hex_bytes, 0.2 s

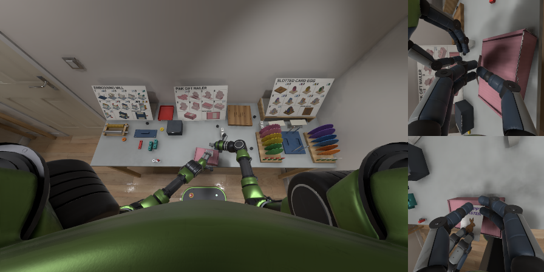R 74 919 357, -32 90 30, 92 37 -12, 10, tips 0 -14 146, 12 13 147, -12 13 147. L 31 925 292, 44 50 74, -10 85 -52, 0, tips 0 9 144, 12 -5 146, -12 -5 145. Base. Head 0 64. Camera 1048, 0 90 43, 100 0 0

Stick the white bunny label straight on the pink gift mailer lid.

7B272E885800800800EBE8008008008008008008008008007F485F824800800800FFF800800800800800800800800800800800800800800
